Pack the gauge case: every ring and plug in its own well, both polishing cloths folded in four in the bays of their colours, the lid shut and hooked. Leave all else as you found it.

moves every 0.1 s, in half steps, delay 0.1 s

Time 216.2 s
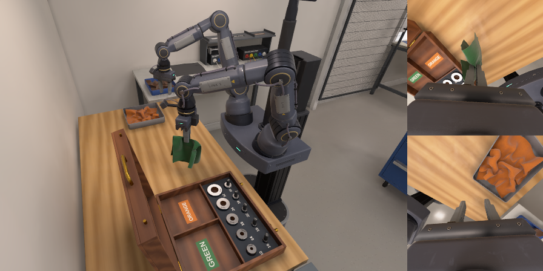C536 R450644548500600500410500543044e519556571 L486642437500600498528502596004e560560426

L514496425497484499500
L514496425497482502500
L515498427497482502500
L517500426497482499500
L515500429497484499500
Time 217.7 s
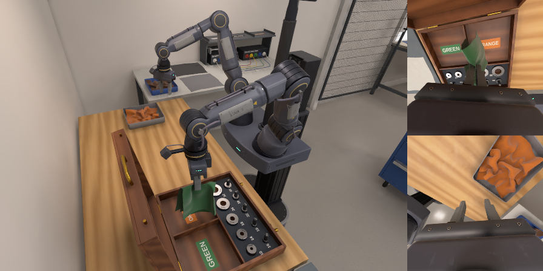C536 R450644548500600500410500543044e519556571 L498642375504599490481510598004e564564414

L530500427492492498500
L529500430492492498500e501514478
L529500430490492499500
L530502432492490498500
R501500502 L530500432492490498500
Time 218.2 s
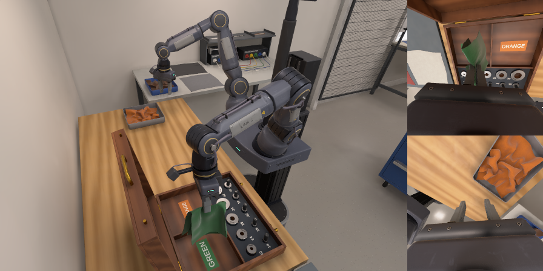C536 R450644548500600500410500543044e519556571 L507642353507598483473519594004e564568408

L529500430492492498500
L529502433493492500500
L531502433491492501500
L532500430490492499500
L528500431492492498500
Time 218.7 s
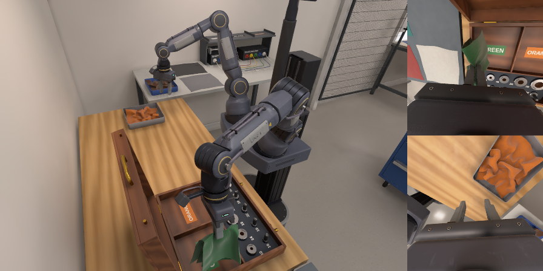C536 R450644548500600500410500543044e519556571 L515643333509597476466526590004e563574402

L526512432489492497500
L522526441485492495500
L514538463484496493500
L507544484484498493500
L502536496488500496500
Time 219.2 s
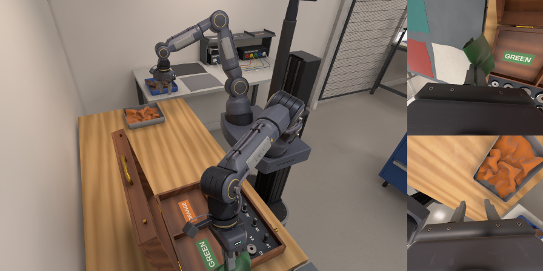C536 R450644548500600500410500543044e519556571 L520648318515593467462536585004e559580398

L500520500492500498500
L500508500
hold
hold
hold
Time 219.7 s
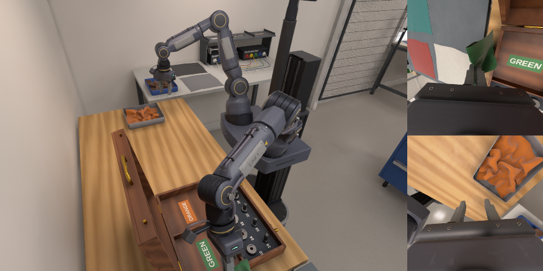C536 R450644548500600500410500543044e519556571 L520654317517591461462542582004e558580399

hold
hold
L500498504
hold
hold
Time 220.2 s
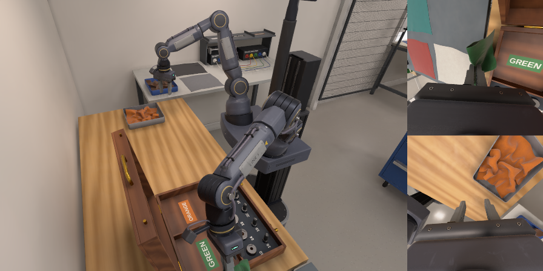C536 R450644548500600500410500543044e519556571 L519654318517591461462542582004e558580399

hold
hold
hold
hold
hold
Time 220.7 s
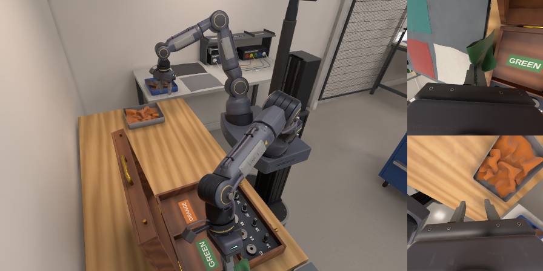C536 R450644548500600500410500543044e519556571 L519654318517591461462542582004e558580399

hold
hold
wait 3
L500500504499500498500
L499504510497500499500
L495508515494500499500
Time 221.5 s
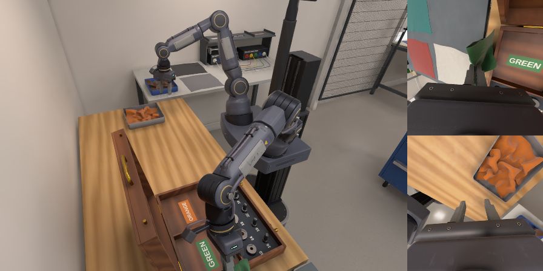C536 R450644548500600500410500543044e519556571 L519655318518590461462543582004e557579399

L494510520493500497500
L490514525493500497500
L491516527493500497500
L489516528493500497500
L489516528492500495500
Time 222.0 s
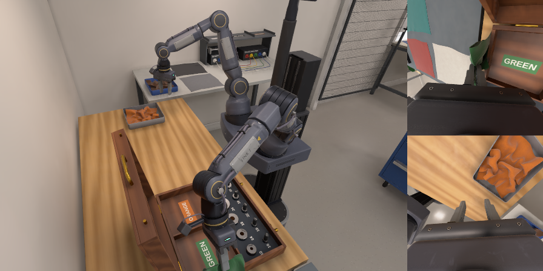C536 R450644548500600500410500543044e519556571 L517658324519588456463548580004e555577402

L491518527492500495500
L491518527492500498500
L491516527492500498500
L491514527492500495500
L490516530492500495500
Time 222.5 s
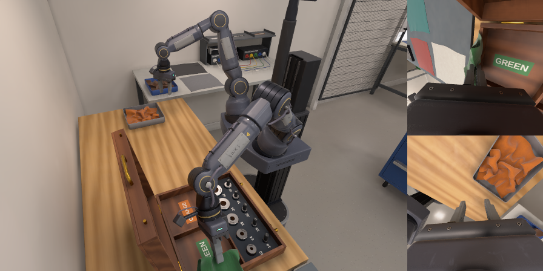C536 R450644548500600500410500543044e519556571 L514663331522584450465555576004e551576407

L489516528493500497500
L489516528493500497500
L492516529493500497500
L492516529493500497500
L491516527493500497500e482508509
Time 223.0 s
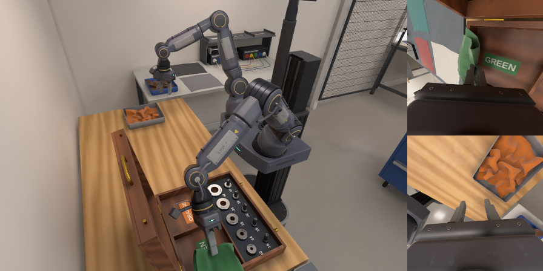C536 R450644548500600500410500543044e519556571 L511668338525579444467561572004e546576411

L490518525493500497500
L490518525493500497500
L488516526493500497500
L488516526494500499500
L491518527496500498500
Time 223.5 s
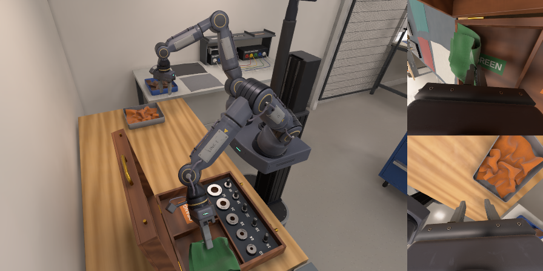C536 R450644548500600500410500543044e519556571 L508673345527575439469566568004e540578415

L490516525495500496500
L490516522494500499500
L491514520494500499500
L495510515
L496504509
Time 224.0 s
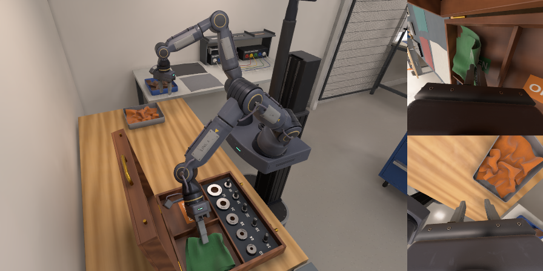C536 R450644548500600500410500543044e519556571 L505678352529571436470570565004e534580419

hold
hold
L503500501
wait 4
L501498502
L500498504
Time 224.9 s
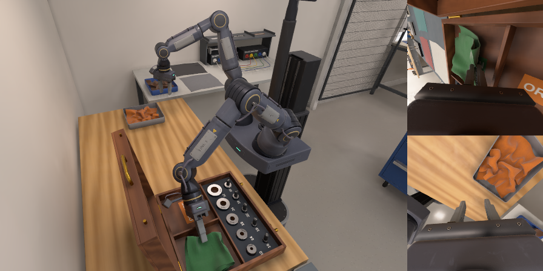C536 R450644548500600500410500543044e519556571 L504679353529571436471570565004e533581420

L500498507
L498498508
L498500508
L496500509
L496500509
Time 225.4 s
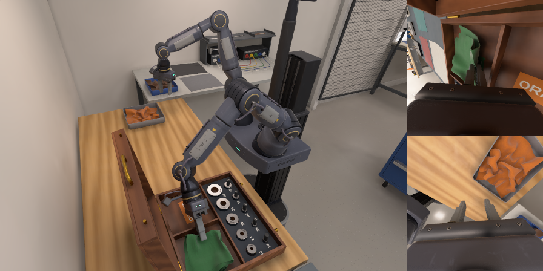C536 R450644548500600500410500543044e519556571 L503679355529571436471570565004e533581421

L496498509
L498498508
hold
hold
hold
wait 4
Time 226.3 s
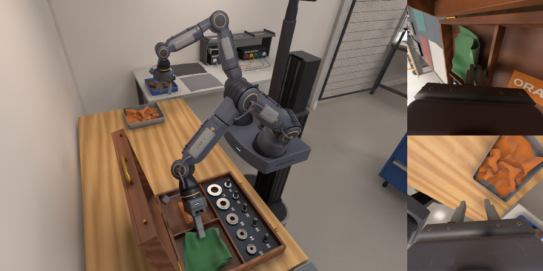C536 R450644548500600500410500543044e519556571 L502679356529571436471570565004e532581421

hold
L503498498500500500506
L502496496500500500513
L504494495
L505494497
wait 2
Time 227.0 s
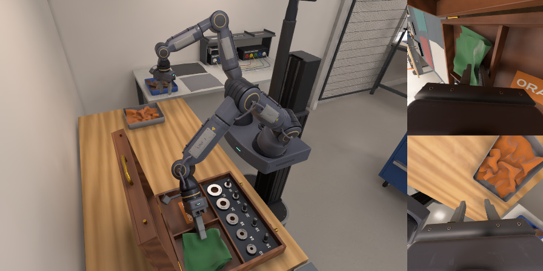C536 R450644548500600500410500543044e519556571 L503678356529571436471570565017e533580421

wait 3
L500492504
L497486511
L494480518
L493474523500500500504
L493466526504500502500
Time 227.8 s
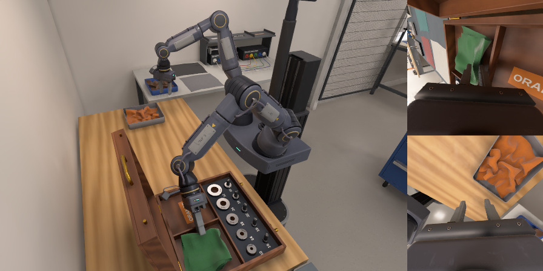C536 R450645548500600500410500543044e519556571 L502675358529571436471570565017e534579422

L496462524509500504500
L507464515517498508500
L517468504525498513503
L521470496529500513500
L523470495529500513503
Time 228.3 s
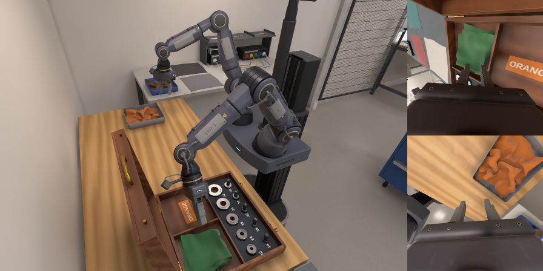C536 R450644548500600500410500543044e519556571 L503665362523583450465555576024e547570420

L523468495530500514500
L521468496527500514503
L521470496527500514500
L522470498527500514500
L520472497526500512500
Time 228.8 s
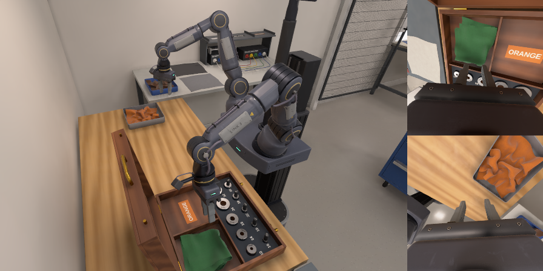C536 R450644548500600500410500543044e519556571 L508657361512595472460531586030e559566415

L515476498522500510503
L512482500516500507500
L509488499508500505500
L504494500504500502500
hold
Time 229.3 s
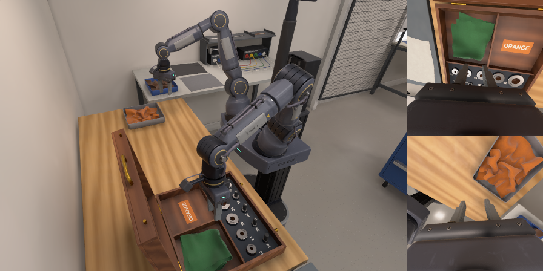C536 R450644548500600500410500543044e519556571 L511653360505599487459514590033e567565411

hold
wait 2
R503498501
R503498498 B500498500
R504500495 B500497500
R504500495 B500496500
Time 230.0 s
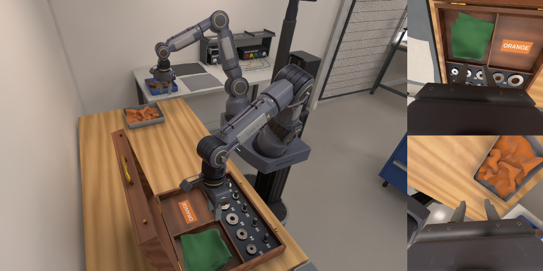C536 R450644548500600500410500543044e518556571 L511653361506599487459514590033e566565412

R506500491 B500495500
R507498489 B500494500
R507498489 B500493500
R509498487 B500492501
R508500486 B500491501
